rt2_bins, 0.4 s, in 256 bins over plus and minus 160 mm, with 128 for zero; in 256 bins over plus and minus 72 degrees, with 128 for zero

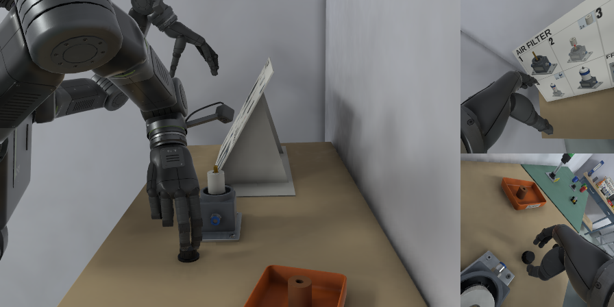R 389 -271 44, 0 0 -100, -3 -100 0, 48, tips 15 15 124, 23 78 125, 6 78 125, -10 40 66, -22 39 60. L 504 320 238, 0 0 -100, -100 0 0, 96, tips 15 12 123, 21 -106 124, 4 -106 125, -13 -107 122, -28 -104 102. Base. Camera 309 -964 357, 21 94 -26, 97 -23 -4

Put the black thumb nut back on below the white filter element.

0 127 128 123 128 128 128 128 128 128 128 128 128 128 128 128 128 128 128 128 128 128 128 128 128 128 128 128 128 0 128 128 128 128 128 128 128 128 128 128 128 128 128 128 128 128 128 128
